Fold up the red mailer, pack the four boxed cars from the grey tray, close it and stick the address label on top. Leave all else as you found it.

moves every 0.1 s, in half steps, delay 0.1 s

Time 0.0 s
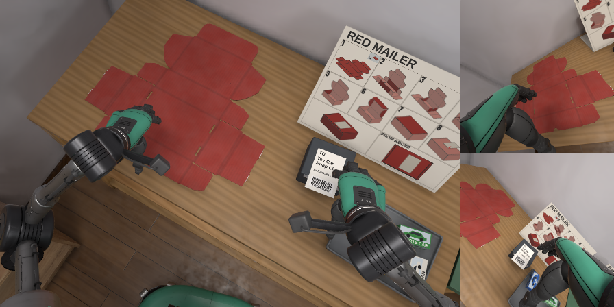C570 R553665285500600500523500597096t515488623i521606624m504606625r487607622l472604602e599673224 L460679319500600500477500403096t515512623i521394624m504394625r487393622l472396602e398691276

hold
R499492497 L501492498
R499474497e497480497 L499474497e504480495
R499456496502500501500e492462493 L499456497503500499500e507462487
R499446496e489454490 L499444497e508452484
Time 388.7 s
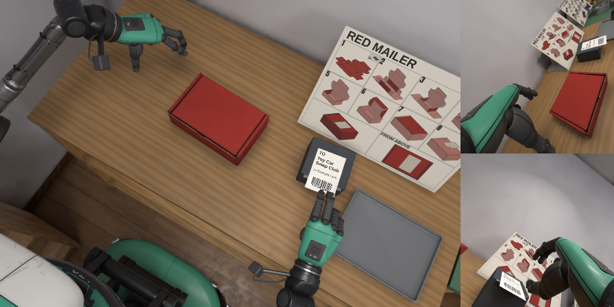C570 R556703292534547582518412544040t515519624i523574625m507574625r490540566l478539560e545650176 L463678372513599505407514465096t515512623i524394624m506394625r490460566l479461560e372675326

hold
R500510500t500503500i500498500m500499500
R501520498t500504499i500499500
R501534498t501510498i500496499m499497499r500500498l501501498
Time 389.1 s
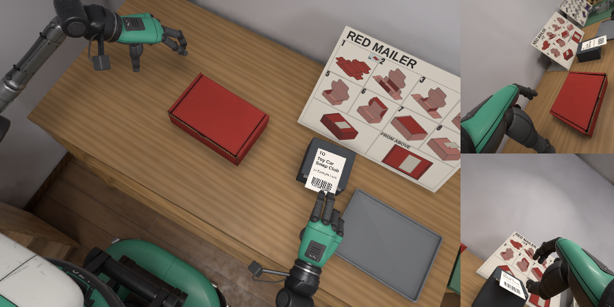C570 R556704292534547581518412544038t515520624i523573625m507574625r490540566l478539560e545651177 L463678372513599505407514465096t515512623i524394624m506394625r490460566l479461560e372675326

R501540503t500501500i501500500m499500500r499500500l501500500
R501544504t500505500i500497500m500498500r500500499l500500499
R502544505t499496501i500500501m500500501r500500501l500500501
R503542510t500503500i500498500m500499500
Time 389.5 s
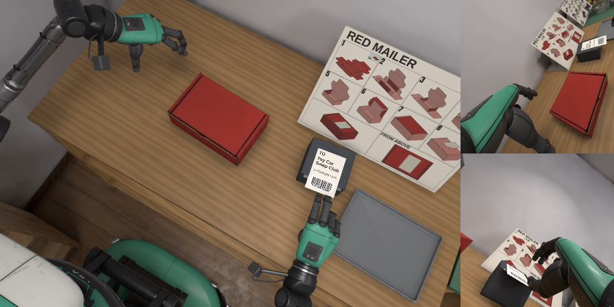C570 R556712292534547581518412544031t515526624i524571625m506572625r490540565l479539559e545657180 L463678372513599505407514465096t515512623i524394624m506394625r490460566l479461560e372675326

R505538517501500498500t500498500i500498500m500499500
R507524522t500502500
R510512525t500507498i499496499m500497499r500500498l500500499
R516504531t500499500i500499500m500501500r500499500l501500500
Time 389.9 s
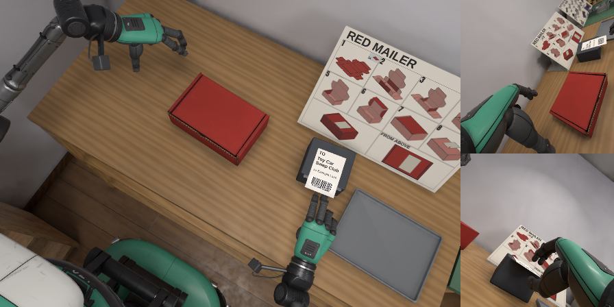C570 R558719296534547582517411543029t515526624i524569625m506571625r490540566l479539559e545663184 L463678372513599505407514465096t515512623i524394624m506394625r490460566l479461560e372675326

R519504536i500501501m500499501r500500501l500500501
R516504533i500502501r500500501l500500501
R511502527i500501500
R507500515
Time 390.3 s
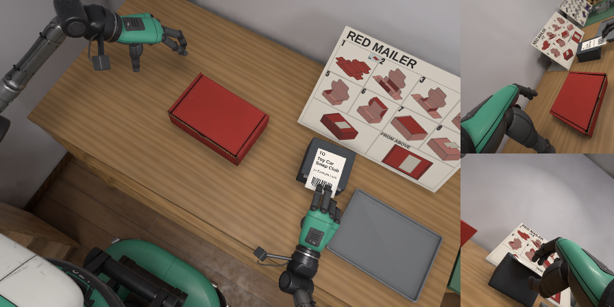C570 R561720303534547582517412543030t515525624i523569626m506570626r490540566l479539560e545667188 L463678372513599505407514465096t515512623i524394624m506394625r490460566l479461560e372675326

hold
hold
Rt500502501i500497500m500497500
Rt500504501i500495500m500494500
